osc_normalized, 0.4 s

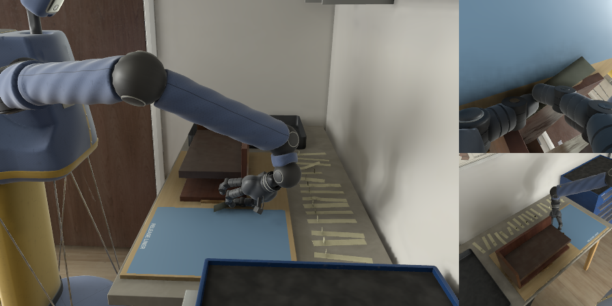R 748 -226 35, -57 56 -60, -81 -25 54, 11, tips 0 -8 176, 15 5 174, -15 46 178. Base. Camera 815 -1462 649, -6 94 -34, 100 7 0

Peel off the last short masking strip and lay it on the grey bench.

[-0.002, -0.027, 0.025, 0.000, 0.000, 0.000, 0.88, 0.000, 0.000, 0.000, 0.000, -0.009, -0.003, 0.000, 0.000, 0.000, 0.000, 0.000, 0.000]
